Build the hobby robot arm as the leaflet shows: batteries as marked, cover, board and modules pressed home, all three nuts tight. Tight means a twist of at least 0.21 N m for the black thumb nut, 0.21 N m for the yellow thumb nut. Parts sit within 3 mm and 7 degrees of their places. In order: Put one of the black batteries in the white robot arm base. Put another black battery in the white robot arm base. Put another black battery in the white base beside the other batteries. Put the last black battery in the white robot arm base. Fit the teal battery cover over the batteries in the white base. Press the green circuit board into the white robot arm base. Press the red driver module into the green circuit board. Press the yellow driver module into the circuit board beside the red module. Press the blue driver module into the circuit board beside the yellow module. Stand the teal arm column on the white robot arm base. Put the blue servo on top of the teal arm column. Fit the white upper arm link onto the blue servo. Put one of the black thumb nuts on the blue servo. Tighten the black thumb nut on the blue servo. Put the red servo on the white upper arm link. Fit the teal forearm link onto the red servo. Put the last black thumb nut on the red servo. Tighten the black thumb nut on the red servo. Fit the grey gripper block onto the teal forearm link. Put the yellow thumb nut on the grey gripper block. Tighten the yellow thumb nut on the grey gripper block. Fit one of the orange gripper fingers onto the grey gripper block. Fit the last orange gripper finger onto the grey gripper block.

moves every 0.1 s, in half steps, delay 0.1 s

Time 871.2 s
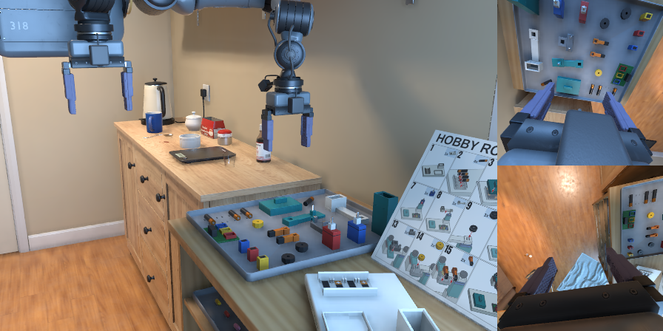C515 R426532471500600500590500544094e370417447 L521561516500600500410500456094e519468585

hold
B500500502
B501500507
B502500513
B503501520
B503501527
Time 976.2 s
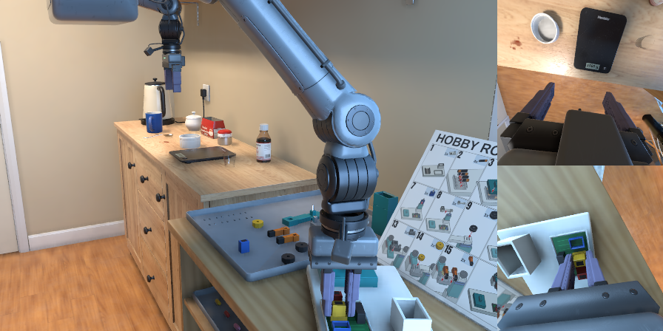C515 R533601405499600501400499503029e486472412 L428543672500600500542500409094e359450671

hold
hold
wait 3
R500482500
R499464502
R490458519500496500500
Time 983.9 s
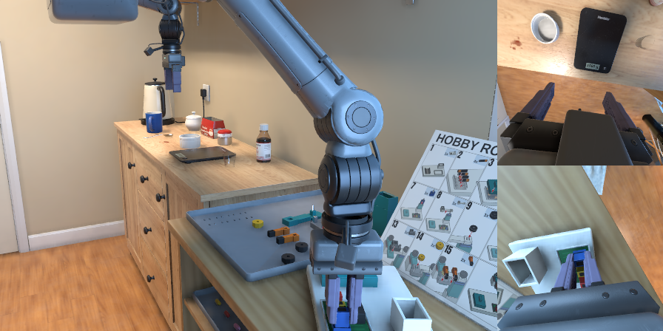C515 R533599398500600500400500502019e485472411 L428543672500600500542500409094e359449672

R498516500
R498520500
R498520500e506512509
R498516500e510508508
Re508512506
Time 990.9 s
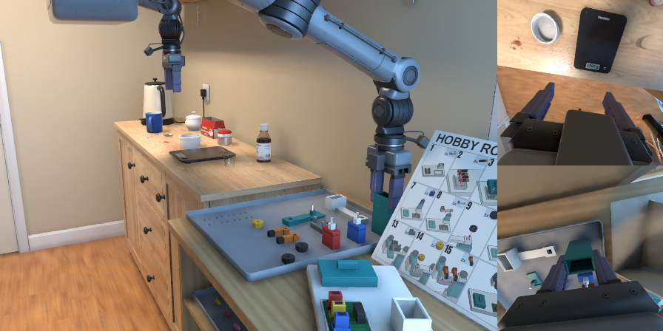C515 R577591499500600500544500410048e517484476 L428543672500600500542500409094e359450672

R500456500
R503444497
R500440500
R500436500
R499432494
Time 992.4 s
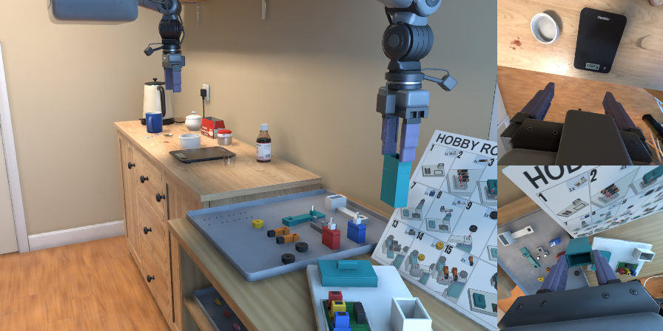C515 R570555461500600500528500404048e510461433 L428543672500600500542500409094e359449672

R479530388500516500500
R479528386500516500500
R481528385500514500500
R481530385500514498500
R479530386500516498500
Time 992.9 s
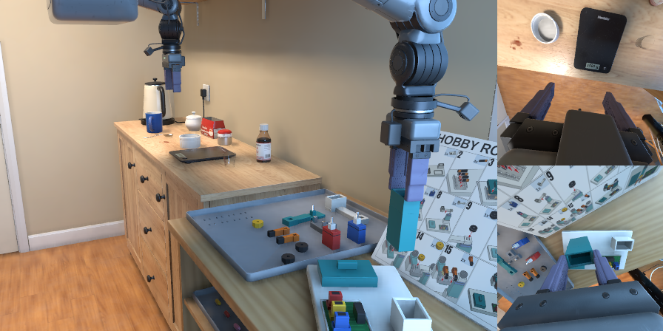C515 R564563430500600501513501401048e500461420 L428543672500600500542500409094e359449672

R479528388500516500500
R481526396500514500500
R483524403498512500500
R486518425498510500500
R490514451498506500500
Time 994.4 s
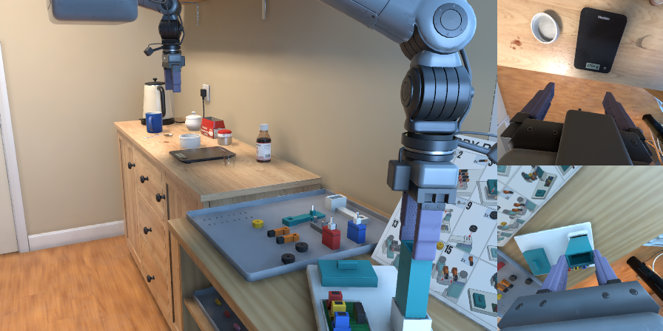C515 R557570397498600499498499400048e497465418 L428543672500600500542500409094e359450672

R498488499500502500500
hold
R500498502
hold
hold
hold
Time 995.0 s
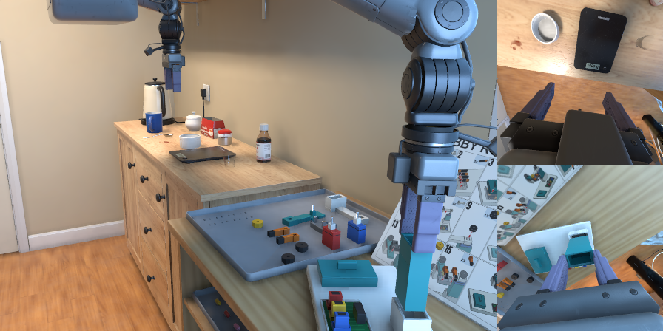C515 R557568397498600499497499400048e496464418 L428543672500600500542500409094e359450672

R500502502
R503504503500500498500
R504508501
R502510500
R500512500500502500500
R500512500
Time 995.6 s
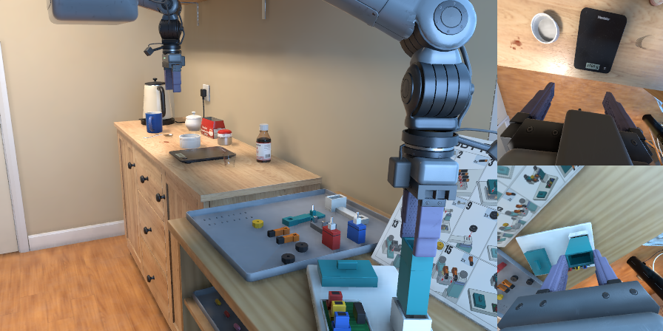C515 R557570397498600499497499400048e496464418 L428543672500600500542500409094e359450672

R500510500
R500510500
R500514502
R499500502
hold
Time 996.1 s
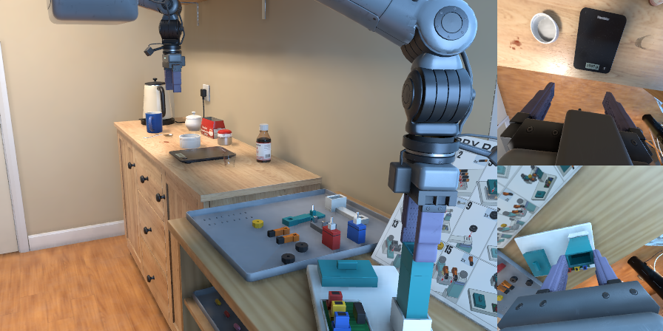C515 R557571397498600500496500400048e497466419 L428543672500600500542500409094e359450672

hold
R500502500
hold
hold
R500492502
R500484502
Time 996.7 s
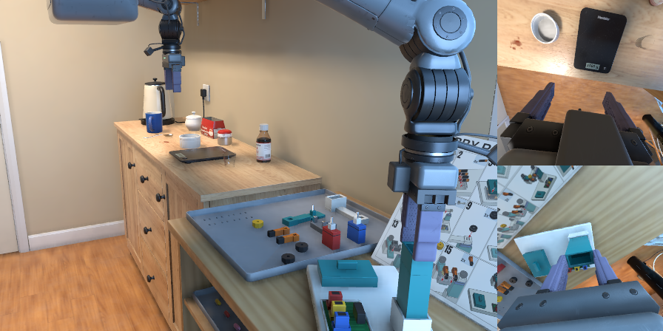C515 R557571397498600499496499400048e497465419 L428543672500600500542500409094e359450672

R500480500
R500484498
R500490500
hold
hold
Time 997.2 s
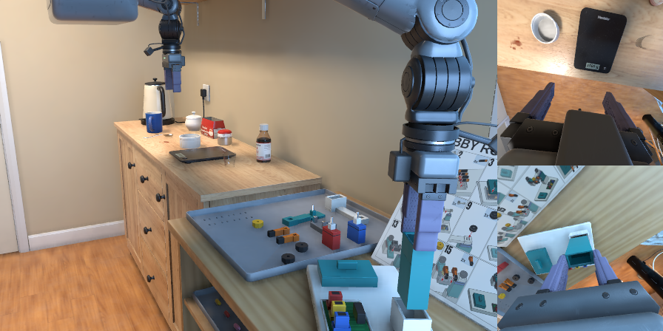C515 R557567397498600499496499400048e496463417 L428543672500600500542500409094e359450672

hold
R500504500
R500508500500498500500
R502510500
R502510500500498500500
R500510500
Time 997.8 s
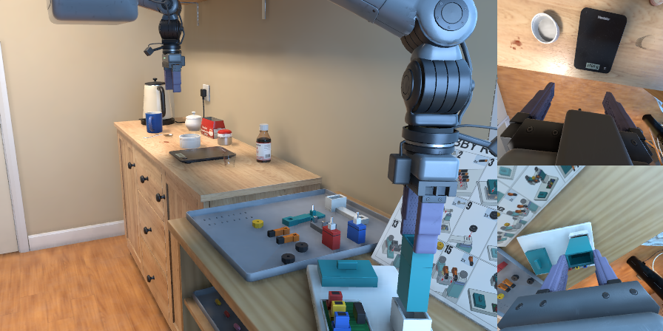C515 R557569397498600499497499400048e496464418 L428543672500600500542500409094e359450672

R500512500
R500512500
R500510500
R500512500
R500512502
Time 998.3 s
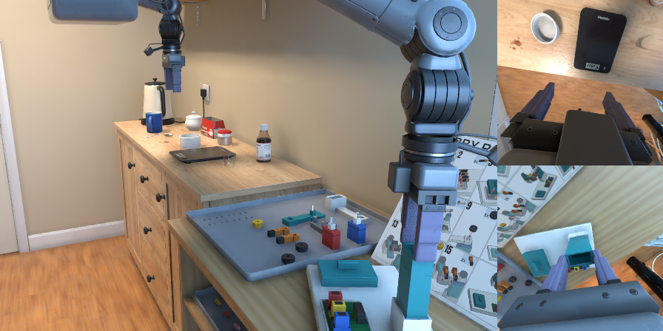C515 R557572397498600499497499400048e497466419 L428543672500600500542500409094e359450671

R500510502
R500510502
R500512500
R500512500
R500510502
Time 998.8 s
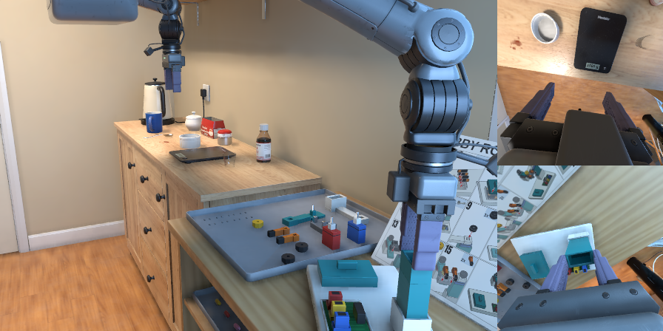C515 R557575397498600499497499400048e498468421 L428543672500600500542500409094e359450672

R500510502
R500512502
R500512500
R500510502
R500510502
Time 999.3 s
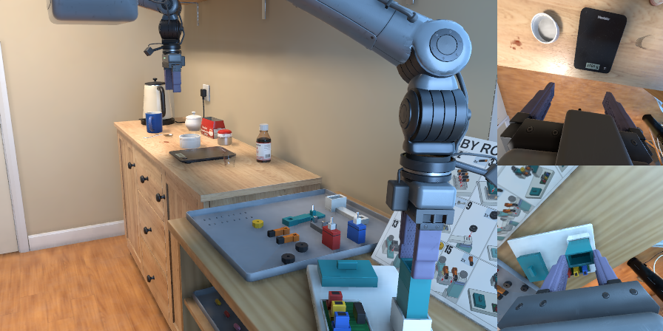C515 R557578397498600499497499400048e499470422 L428543672500600500542500409094e359450672

R500512502
R500512502
R500510502
hold
hold
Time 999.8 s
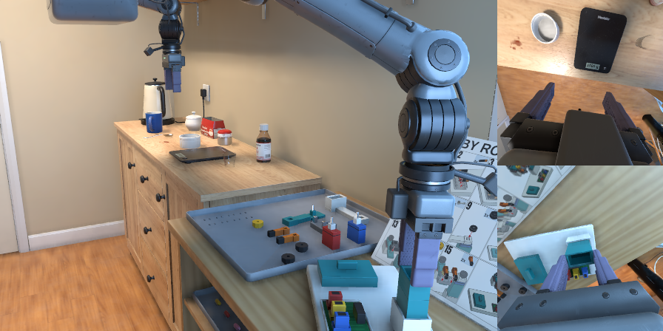C515 R557581397498600499497499400048e500472424 L428543672500600500542500409094e359450672

R500500500500500500500
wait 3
R500500500500500500510
R500500500500500500507
hold
hold
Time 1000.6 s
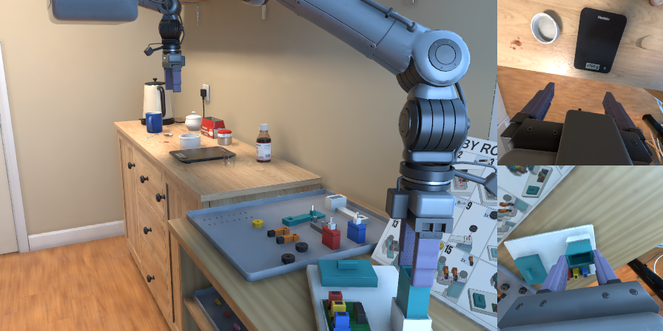C515 R557581397498600498497498400048e500472424 L428543672500600500542500409094e359450672

hold
hold
hold
hold
R500482502
R501466506502502500500
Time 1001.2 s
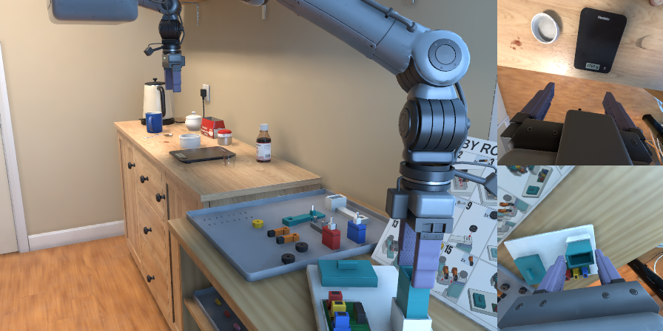C515 R557580397498600498497498400055e500472424 L428543672500600500542500409094e359450672

R501464522502508500500
R499476548500516500479
R500496576500524498500
R503514596500532498500
R501522607500536500500
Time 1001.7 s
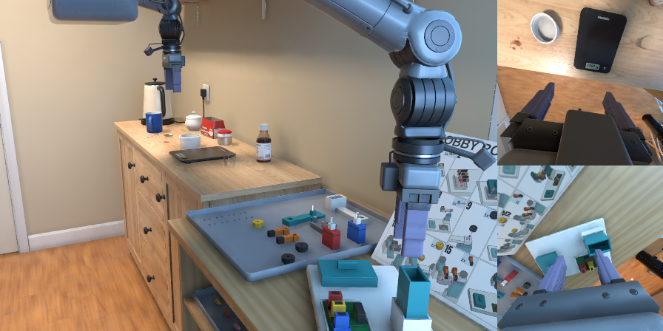C515 R558575410499600499483499402055e496466418 L428543672500600500542500409094e359450672

R502522611500536500500
R501520609502536500500
R499522609502538500500
R500522611500538500500
R500522611500536498500
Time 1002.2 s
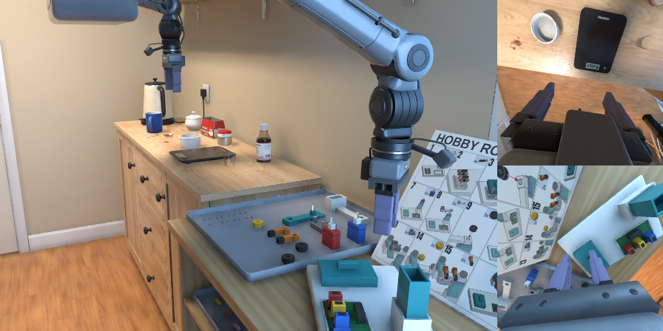C515 R558581440499600499449499414034e499470422 L428543672500600500542500409094e359450672

R502522611501536498500
R501522609502538500500
R502520611500538500500e528528555
R501520609500536500500
R502520602500534500500
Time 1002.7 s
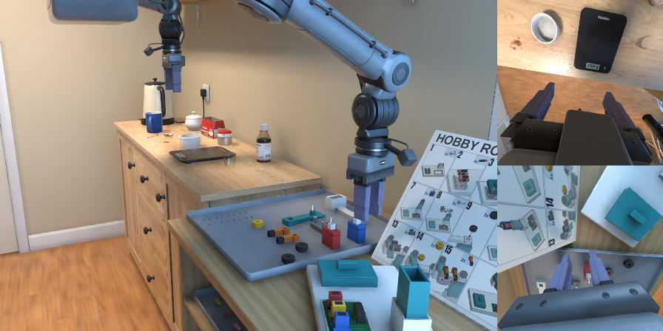C515 R559587471500600500423500437034e506479434 L428543672500600500542500409094e359450671

R499520589500530500500
R499514566500522500500
R500510543500516500500
R501506522
hold
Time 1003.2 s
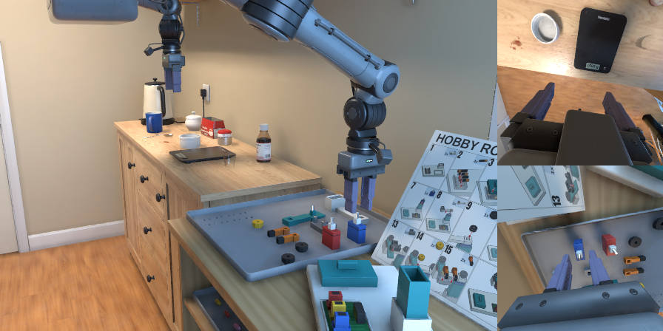C515 R559591489500600500410500456034e510485448 L428543672500600500542500409094e359450672

hold
hold
R500514500
R500530500502500500500
R498538500
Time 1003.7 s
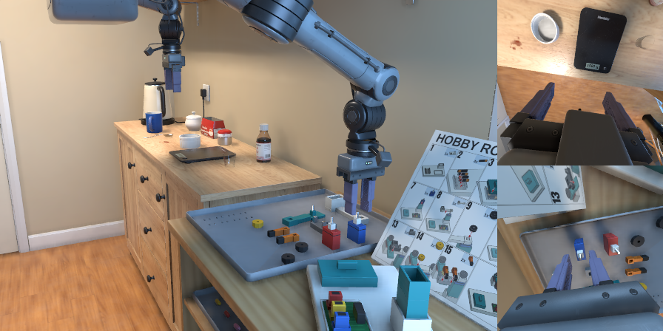C515 R559593490500600500410500456034e510486449 L428543672500600500542500409094e359450672

R500536500
R500532500
R500526498500500498500
R500516500
hold
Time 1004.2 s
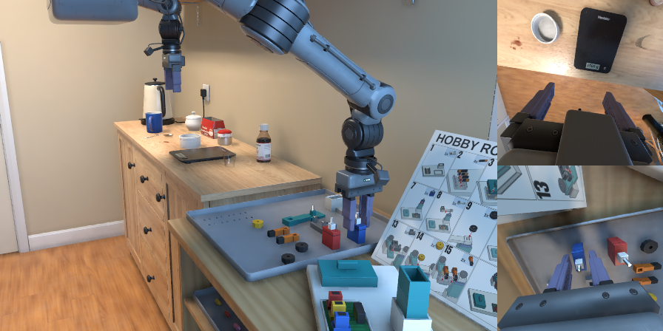C515 R559602490500600500410500456034e509491453 L428543672500600500542500409094e359450672

hold
R500498500500500500466
hold
R500500500
hold
hold
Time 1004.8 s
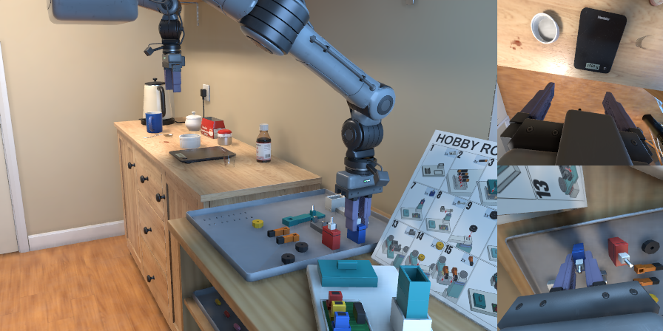C515 R559602490500600500410501456019e509491454 L428543672500600500542500409094e359450672

hold
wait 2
R500480498
R500458492500502500500
R502446465500506500500
R499448435500510502500
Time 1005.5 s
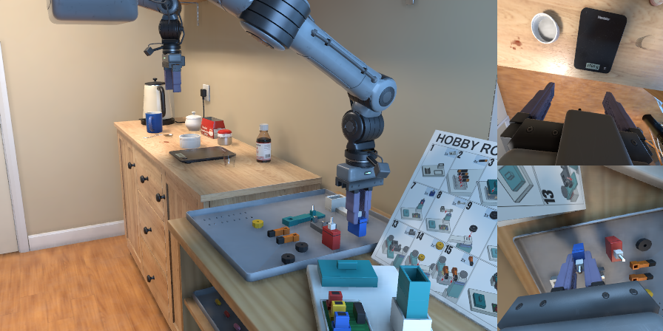C515 R559596488501600500410501457019e509489450 L428543672500600500542500409094e359449672

R498454408500514502500
R499462393500516500500
R500464387500516500500
R500464387500516500500
R500464387500516500500
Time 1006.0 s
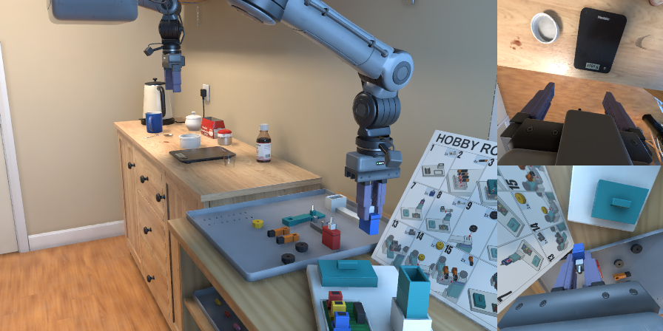C515 R559584461501600500405501470019e503479432 L428543672500600500542500409094e359449672

R498464387500516500500
R500464387500516500500
R500466387500516502500
R500466387500518502500
R500466389500516500500
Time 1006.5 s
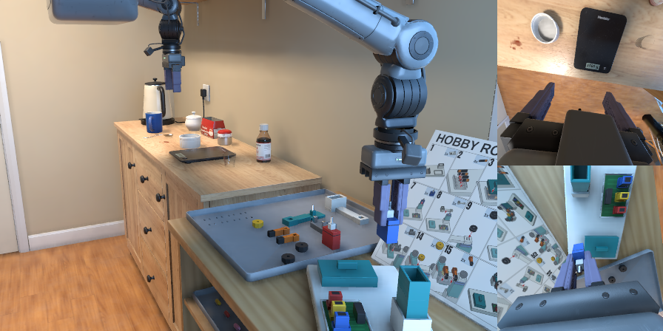C515 R558574430500600501401500485019e495470419 L428543672500600500542500409094e359449672

R499470403500514500500
R499478418498512500500
R500490424498512499500
R499500428500510500500
R498504441500508500500
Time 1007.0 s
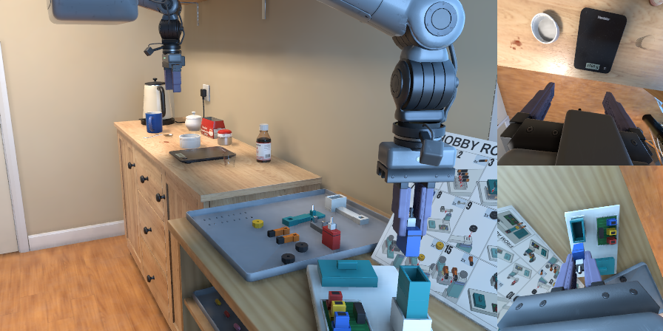C515 R558568405500600500400500498019e492465415 L428543672500600500542500409094e359449672

R500504457500508500500
R500502475
hold
hold
R500500500
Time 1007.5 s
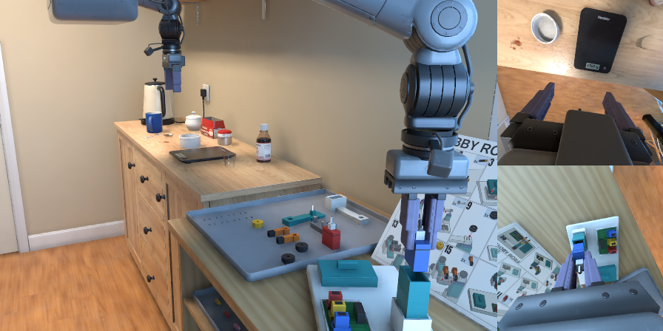C515 R558569397500600501400500502019e494468417 L428543672500600500542500409094e359450672

hold
R500504500
R500510502498500500500
R500512502
R500510500
R500510498
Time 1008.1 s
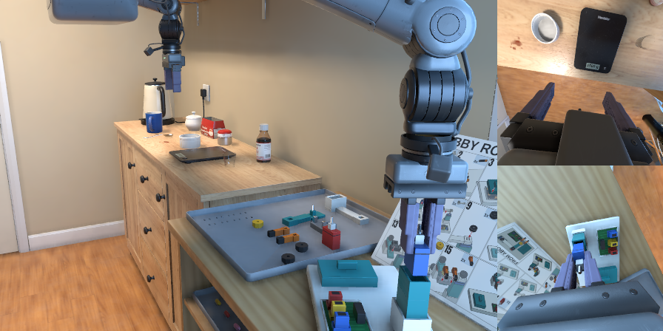C515 R558571397500600500400500502019e495469418 L428543672500600500542500409094e359450672

R500512500
R500512500
R500510500
R500512500
R500512500
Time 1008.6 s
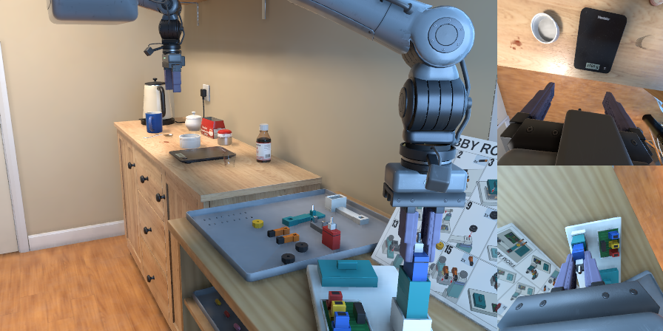C515 R558574397500600500400500502019e496471419 L428543672500600500542500409094e359450671

R500510500
R500510500
R500512500
R500512500
R500510500
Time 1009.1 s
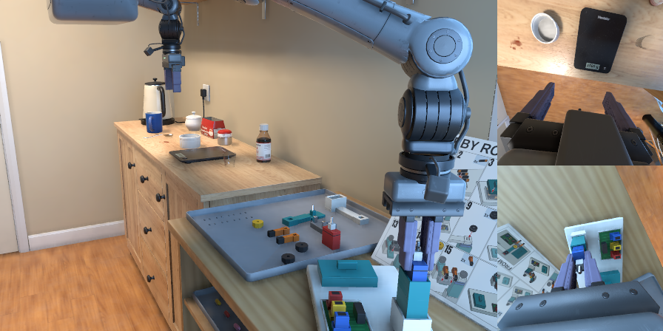C515 R557577397500600500400500502019e497473421 L428543672500600500542500409094e359450672

R500510502
R500510500
hold
hold
R499502502500500500510
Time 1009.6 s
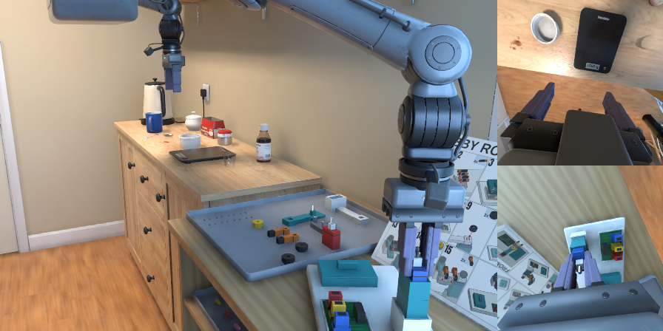C515 R558579397500600500400500502019e498474423 L428543672500600500542500409094e359450672

R499502502500500500508
hold
R500502500
Re502492500
hold
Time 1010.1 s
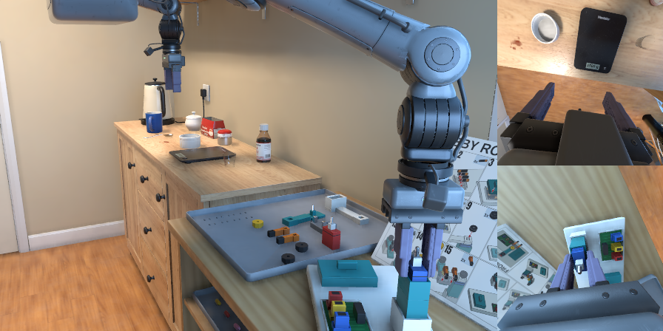C515 R557580397500600500400500502027e498475423 L428543672500600500542500409094e359450672

hold
hold
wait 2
R500480500
R500460502
R502448508500498500500
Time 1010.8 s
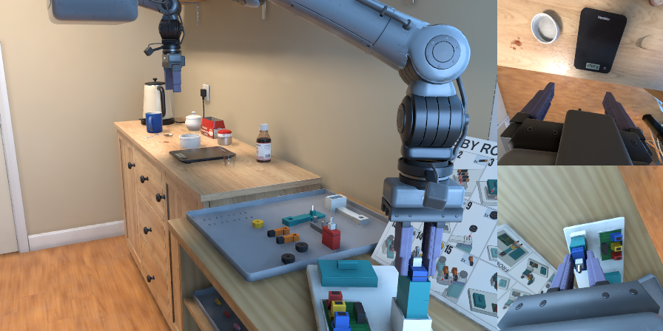C515 R557578397500600500400500502027e497472421 L428543672500600500542500409094e359450672

R502452524500496500515
R505474546500494500500
R506496568500492500500
R507510591500490500500
R506516603500488500500
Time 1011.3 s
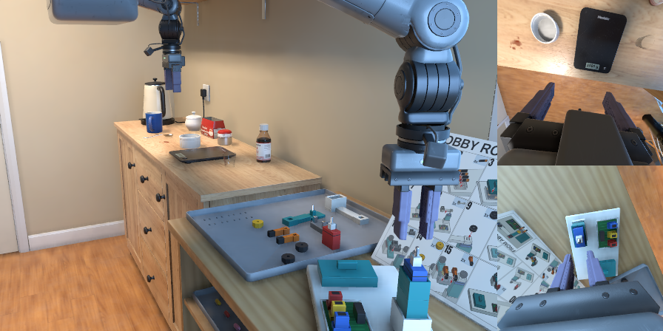C515 R559569407500600499400500498027e494466416 L428543672500600500542500409094e359450671

R509518613502488500500
R509518615502488500500
R509516615500486500500
R509516615500486500500
R509516615500488502500
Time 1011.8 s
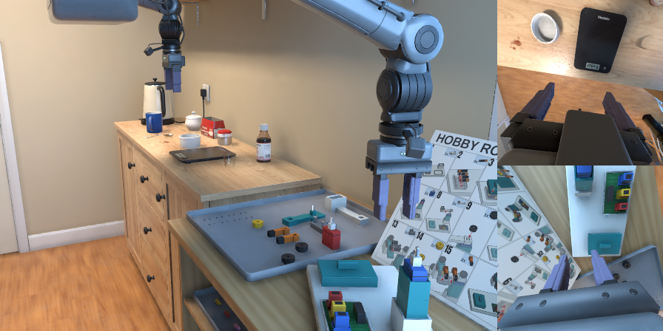C515 R561574437501600500401501486042e498470421 L428543672500600500542500409094e359450672

R511516613500488500500
R511516613500486500500
R509518613500486500500
R509518615500488500500
R509518613500488500500e532520573
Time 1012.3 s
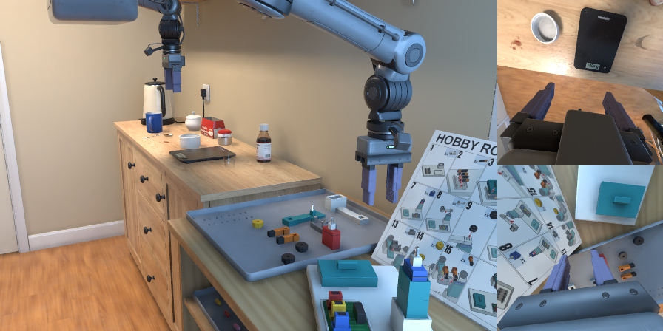C515 R564578469500600500404500473042e507478436 L428543672500600500542500409094e359450672

R509516613500486500500e531516579
R510516611500486500500
R508528609500488500500
R508542603500490500500
R506558583500490500500
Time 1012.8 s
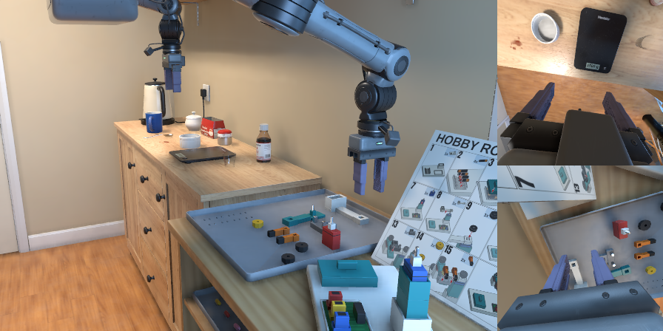C515 R567584500500600500408500462042e515484459 L428543672500600500542500409094e359450672

R505568563500492500500
R502558543500494498500
R503538528
R503518512
hold
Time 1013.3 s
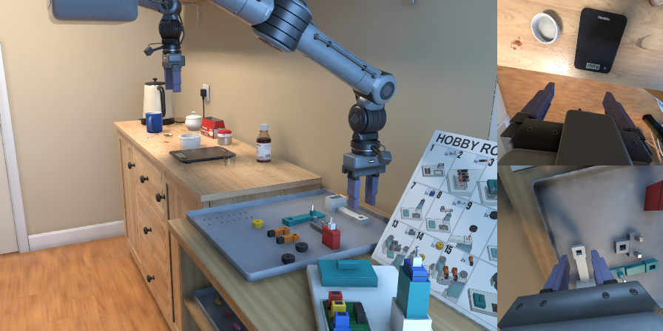C515 R568599516500600500410500456042e514491484 L428543672500600500542500409094e359450672

hold
hold
R500514500500500502500
R500526500
R499526502
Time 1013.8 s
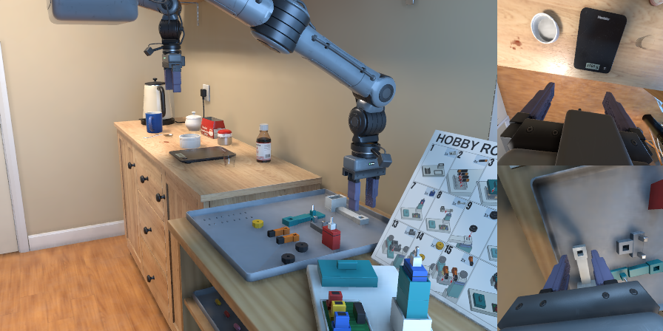C515 R568600516500600500410500456042e513492487 L428543672500600500542500409094e359450671

R498522500502500500500
R496522499
R504518501500500498500
R510516506e491502529
R504516499500500500500e494496516
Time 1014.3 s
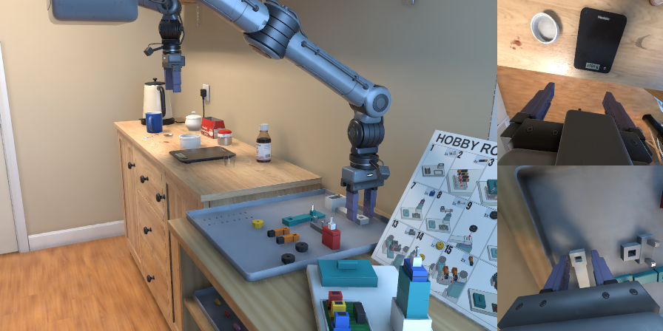C515 R568607517500600501410500456042e510495498 L428543672500600500542500409094e359450671

R492516494499498504500e494498508
Re498504500
hold
R504498501500500500460
R500500500500500500460
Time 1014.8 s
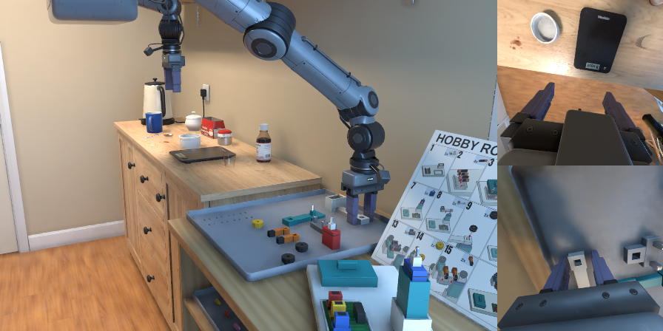C515 R568609516500600500410500456042e509494499 L428543672500600500542500409094e359450671

R498502500500500500460e503498495
R501500498500500500464
hold
hold
hold
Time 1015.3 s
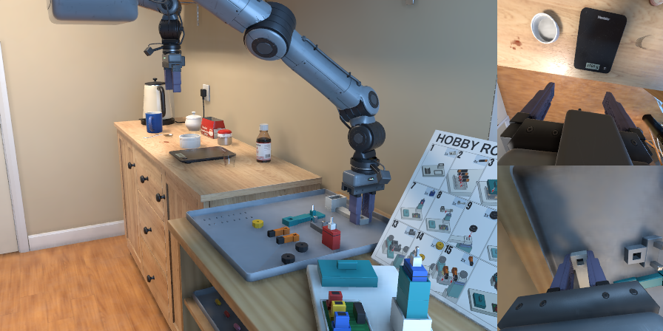C515 R568609516500600501410500456027e509494499 L428543672500600500542500409094e359450671

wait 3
R500486500e510490483
R500472498e523480459
R501460494e531472433
R498442482500502500500e533464397
R498422466500504500500
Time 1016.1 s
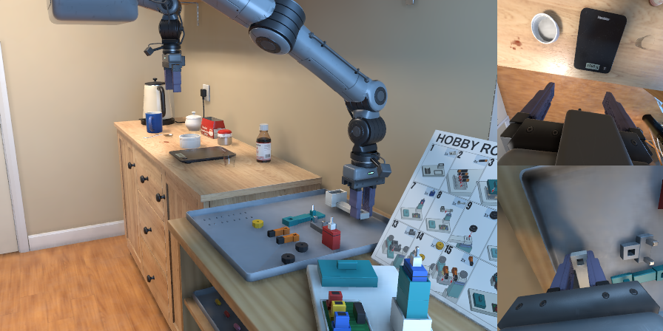C515 R568604516500600500410500456027e514491491 L428543672500600500542500409094e359449671

R499412443500506502500
R494416425500510502500
R490440406500512502500
R490464389500512502500
R488478383500514502500
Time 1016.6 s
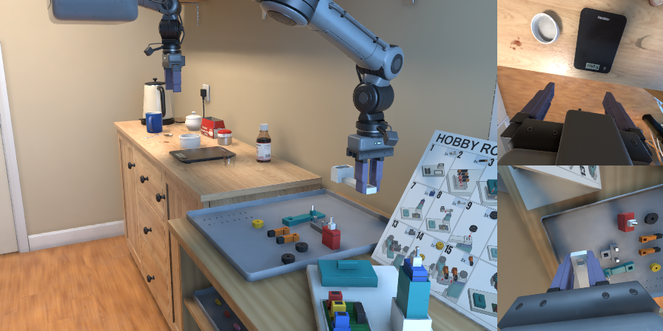C515 R567583499500600500407500462027e517478458 L428543672500600500542500409094e359449672

R488480383502514501500
R488482383500514500500
R490482383500514500500
R490480383500514500500
R490480381500512502500
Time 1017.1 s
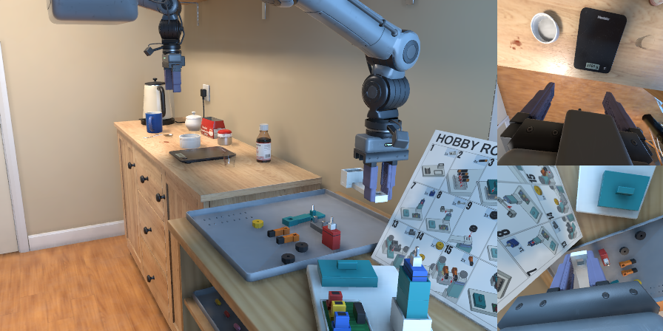C515 R564577467500600500403500475027e508472434 L428543672500600500542500409094e359449672

R490482383500512502500
R491480385500514500500
R491480385500514500500
R490480383500514500500
R490480383500514500500
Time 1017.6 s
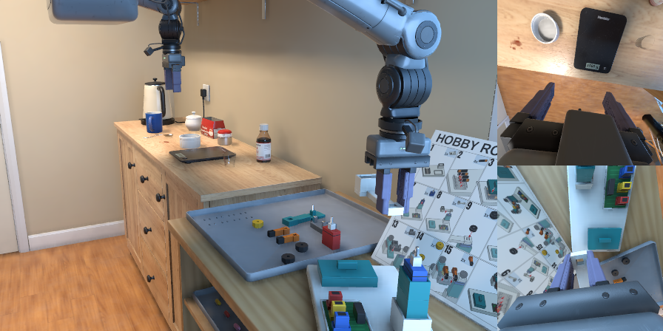C515 R561571434500600501401500487027e499465420 L428543672500600500542500409094e359449672

R491482385500512500500
R490484391500512500500
R493486401500512500500
R494492423500508500500
R496498450498506500500
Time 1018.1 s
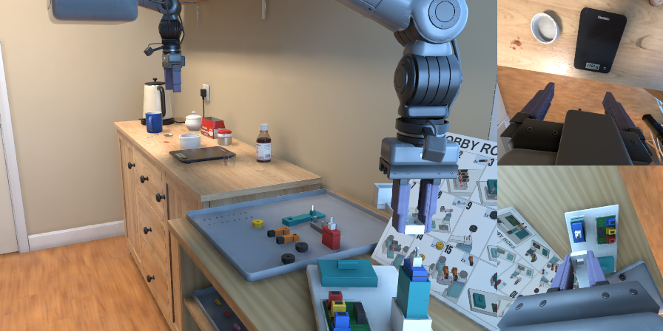C515 R558567404500600501400500499027e494463416 L428543672500600500542500409094e359449672

R498502476
hold
hold
hold
R500502500
R500506502502500500500
